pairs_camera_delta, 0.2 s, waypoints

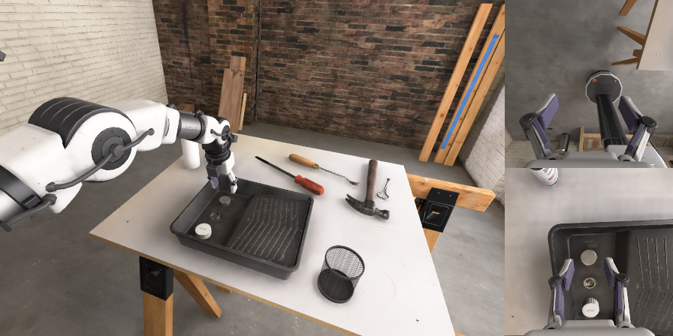R -88 55 756, 5 69 72, 94 21 -26, 51. L -675 -138 600, -3 83 55, 94 22 -27, 96. Camera 545, 3 -83 -55

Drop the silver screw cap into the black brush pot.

R: position x=+0 y=+7 z=+6 rotation rx=+0.5 ry=+0.1 rz=-0.2 | L: position x=-1 y=+0 z=+0
